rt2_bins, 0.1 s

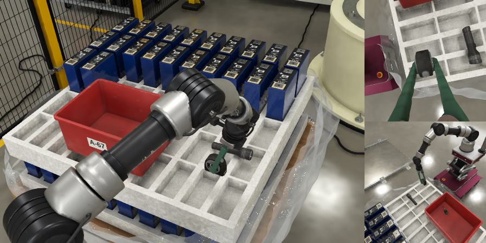R 652 -74 569, 1 34 -94, 100 -3 0, 31. Camera -239 -504 1558, 66 41 -63, 48 -87 -6

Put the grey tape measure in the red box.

0 128 143 139 127 128 126 199
